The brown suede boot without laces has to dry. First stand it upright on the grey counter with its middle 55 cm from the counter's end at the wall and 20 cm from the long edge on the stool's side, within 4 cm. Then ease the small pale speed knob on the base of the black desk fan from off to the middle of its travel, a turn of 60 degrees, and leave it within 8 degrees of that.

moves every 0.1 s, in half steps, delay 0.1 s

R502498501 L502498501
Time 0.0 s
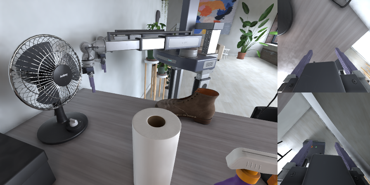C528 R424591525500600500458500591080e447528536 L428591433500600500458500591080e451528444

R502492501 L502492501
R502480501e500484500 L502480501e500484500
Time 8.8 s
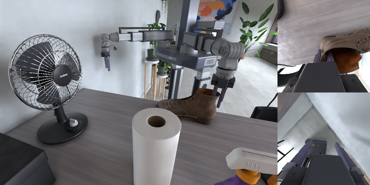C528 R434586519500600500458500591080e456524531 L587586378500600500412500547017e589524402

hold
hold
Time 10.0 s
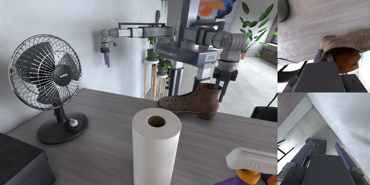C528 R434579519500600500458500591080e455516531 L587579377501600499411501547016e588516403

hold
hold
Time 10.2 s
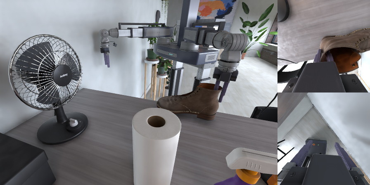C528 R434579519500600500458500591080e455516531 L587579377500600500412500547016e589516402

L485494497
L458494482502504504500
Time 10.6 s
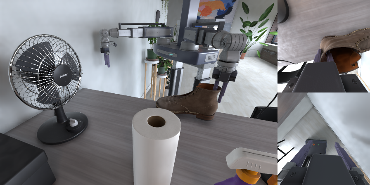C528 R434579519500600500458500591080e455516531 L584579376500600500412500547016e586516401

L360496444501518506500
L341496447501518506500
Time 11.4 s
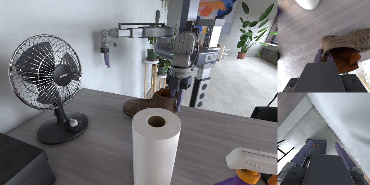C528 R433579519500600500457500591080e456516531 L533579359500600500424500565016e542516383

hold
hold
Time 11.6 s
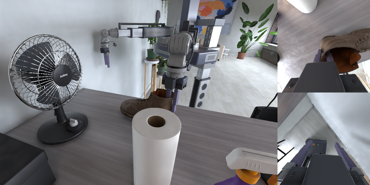C528 R433579519500600500458500591080e455516531 L531579359500600500425500566016e540516382

R502504501 L499498504
R500516500e500518500 L499510504e498518499
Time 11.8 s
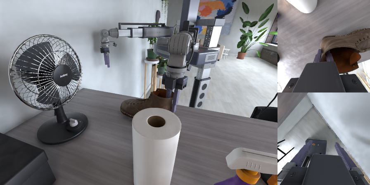C528 R433579519500600500458500591080e455516531 L531579359500600500425500566016e541516382

R502532501e500534500 L499526504e498534499
R500542503e500544500 L500538503e500544497
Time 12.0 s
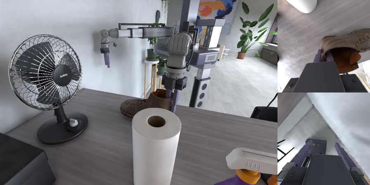C528 R433580519500600500458500591080e455517531 L530580359500600499425500566016e540517383

R500534503e500536500 L500530503e500536497
Re500520500 Le500520497
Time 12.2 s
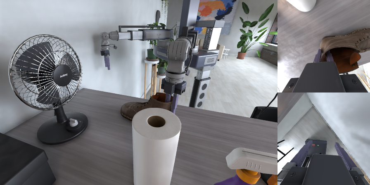C528 R433585519500600500458500591080e456521531 L530585359500600500425500566016e540521383

hold
L500494500500500500500
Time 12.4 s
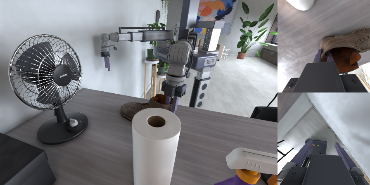C528 R434586519500600500458500591080e455523531 L531586359499600501425498566016e541523382

hold
hold
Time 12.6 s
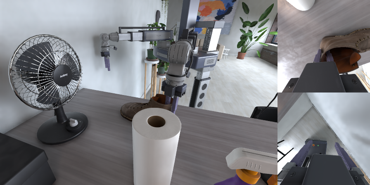C528 R434586519500600500458500591080e455523531 L530586359499600501425498566016e541523382

hold
L500500503497500498540
hold
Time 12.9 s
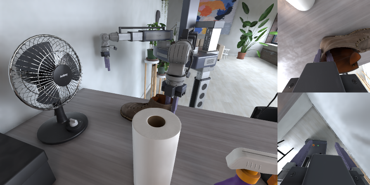C528 R434586519500600500458500591080e455523531 L530586359499600501425498566016e541523382

hold
hold
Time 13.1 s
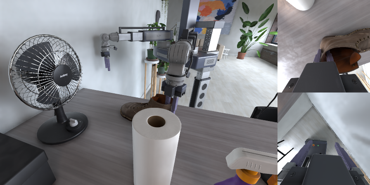C528 R434586519500600500458500591080e455523531 L531586359499600501425498566016e541523382

L500498500
hold
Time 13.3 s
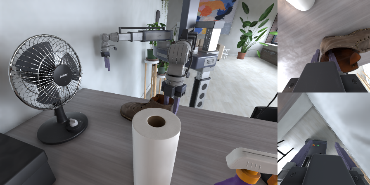C528 R434586519500600500458500591080e455523531 L530586359499600500425499566033e541523382

hold
hold
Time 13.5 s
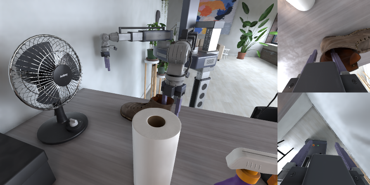C528 R434586519500600500458500591080e455523531 L530586359500600500425500566051e540523382

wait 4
R500494500 L502494501
R500482500e500484500 L502480501e501484498
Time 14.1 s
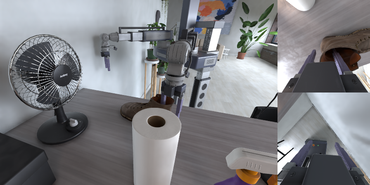C528 R434586519500600500458500591080e455523531 L530586359500600500425500566056e540523382

R499464502e500466500 L500462503e500466500
R500446503e500454500 L499446502e498454499
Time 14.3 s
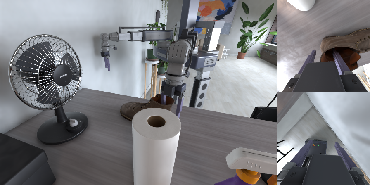C528 R434585519500600500458500591080e455522531 L531585359500600500425500566056e541522382

R500436503e502450501 L499436502e498450499
R502436501e502450501 L500434500e500450497
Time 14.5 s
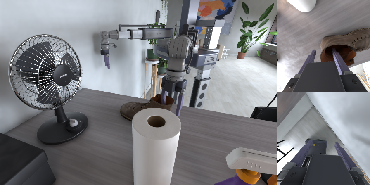C528 R433580519500600500458500591080e455518531 L531581359500600500425500566056e540518383

R500438500e500452500 L500436503e500452500
R499442502e500450500 L500440503e500450500
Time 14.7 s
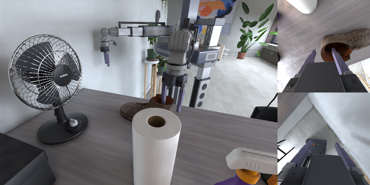C528 R434575519500600500458500591080e455513531 L530575359500600500425500566056e540513382

R500454503e500456500 L500454503e500456500
R500474503 L500472500
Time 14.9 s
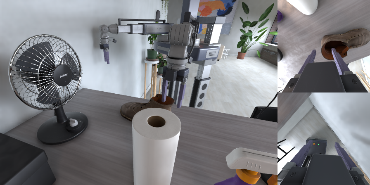C528 R433570519500600500458500591080e455508531 L531570359500600500425500566056e540508383

hold
hold
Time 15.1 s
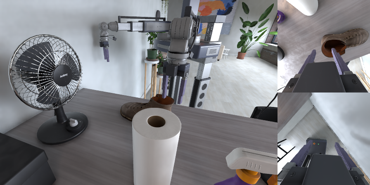C528 R434567519500600500458500591080e456504531 L531567359500600500425500566056e540504382

hold
hold
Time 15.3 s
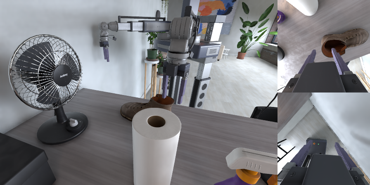C528 R434567519500600500458500591080e455504531 L531567359500600500425500566056e540504382

hold
L493498503500502503500
L467496498499510509500
L420494492498524520500
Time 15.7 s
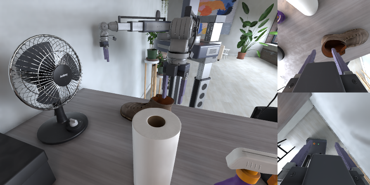C528 R434567519500600500458500591080e455505531 L530567359499600500425500566056e540505382

L366490485493540534500
L318480482488552548500
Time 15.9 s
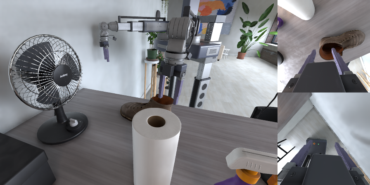C528 R434567519500600500458500591080e455505531 L524567358494600499430496571056e538505382

L285464488482558559500
L268448493476560564500
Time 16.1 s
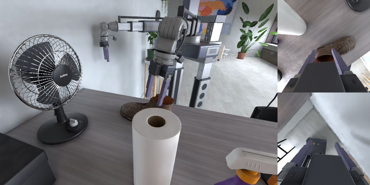C528 R434567519500600500458500591080e455505531 L507566356479598498444489582056e531505380

L266432499472556566500
L286424503473548562500
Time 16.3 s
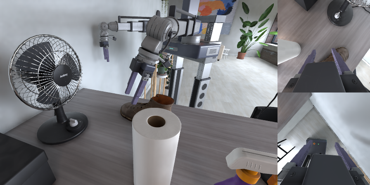C528 R433567519500600500458500591080e455505531 L485562355459591498464486592056e522505379

L315422507473538555500
L358430506477526545500
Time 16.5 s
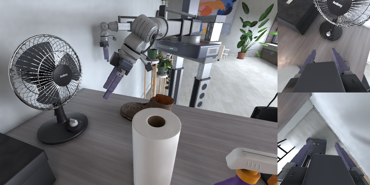C528 R433567519500600500458500591080e455505531 L463555355441580498483490598056e513505377

L404446507482516532500
L450468504490508517500
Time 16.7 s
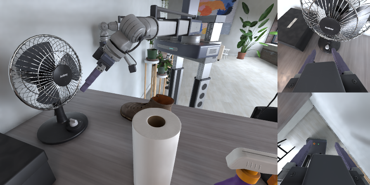C528 R433567519500600500458500591080e455505531 L448549355429570499494496600056e506505377

hold
hold
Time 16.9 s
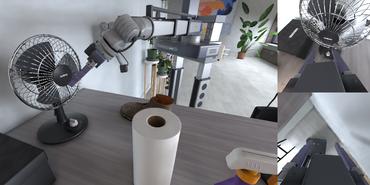C528 R433567519500600500458500591080e455505531 L442546356424565498498500600056e503505377

hold
hold
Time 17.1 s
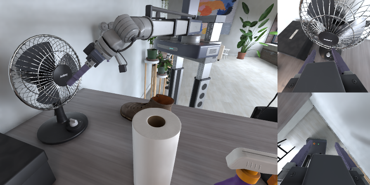C528 R433567519500600500458500591080e455505531 L441545356424565498498500600056e503505377

L502496501
hold
L502496501
hold
L502496501
hold
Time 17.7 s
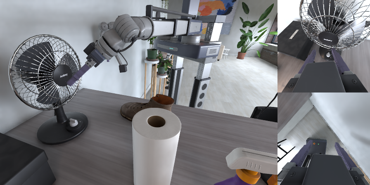C528 R433567519500600500458500591080e455505531 L441545355424564498498500600056e503505377

hold
R502500501 L500498503500500500500
R502508501e500510500 L500506503e500510500
R500520503e500522500 L500518503e500522500
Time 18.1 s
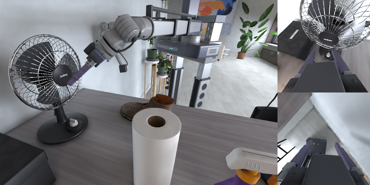C528 R433567519500600500458500591080e455505531 L442545355423564498498500600056e504505377

R499532502e500534500 L502532501e501534498
R499544502e500542500 L502542501e498542499
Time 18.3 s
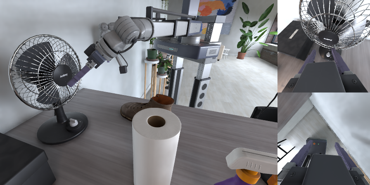C528 R434569519500600500458500591080e456506531 L442547356423564498498500600056e504506377

R502554501e500548500 L500552500e497548498
R502562501e502550501 L499560502e494550498
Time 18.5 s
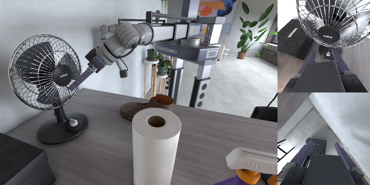C528 R433573519500600500458500591080e455510531 L442551355424564498498500600056e504510377

R502560501e500550500 L500556503e496550499
R499560502e500548500 L500554503e498548499
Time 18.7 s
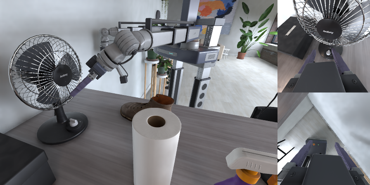C528 R434578519500600500458500591080e456515531 L441557355424565498498500600056e503515377

R500558503e500548500 L502550501e501548498
R500560503e500548500 L502554501e498548499
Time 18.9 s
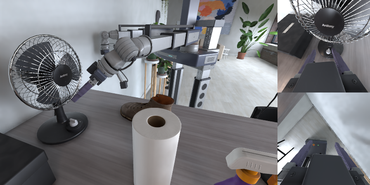C528 R433583519500600500458500591080e455520531 L442562356425566498498500600056e503520377

R502560501e500548500 L502552501e500548500
R502560501e500550500 L500552503e500550500
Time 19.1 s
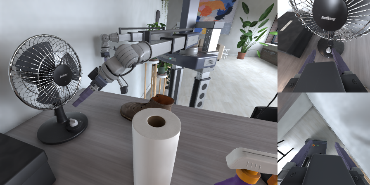C528 R433588519500600500458500591080e455525531 L442567355425566498498500600056e503525377

R502562501e500548500 L500552503e498548499
R502560501e500548500 L502552501e498548499
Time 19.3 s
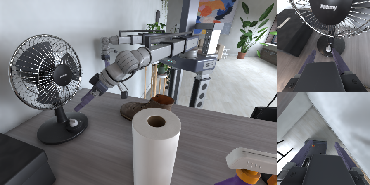C528 R433593519500600500458500591080e455530531 L442572355425566498498500600056e503530377

R499562502e500548500 L502554501e498548499
R499562502e500548500 L500554500e498548499
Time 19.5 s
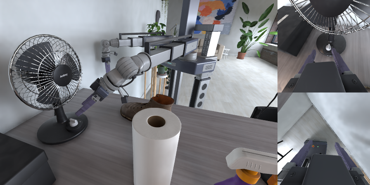C528 R434598519500600500458500591080e456535531 L442577356425566498498500600056e503535377

R499560502e500550500 L499552502e498550499
R502560501e500548500 L500550503e500548500
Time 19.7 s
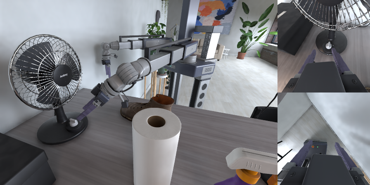C528 R433603519500600500458500591080e455540531 L442582355425566498498500600056e503540377

R502560501e500548500 L502550501e500548500
R502556501e500548500 L502548501e501548498
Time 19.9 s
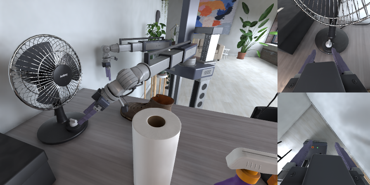C528 R433608519500600500458500591080e455545531 L441587356425566498498500600056e503545377

R502550501e500548500 L502544501e504548498
R500540500e500542500 L502532501e506542499
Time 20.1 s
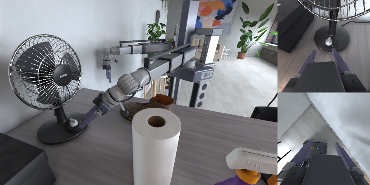C528 R433613519500600500458500591080e455550531 L442592355424565498498500600056e503550377

R500524500e500526500 L502518501e503526500
hold
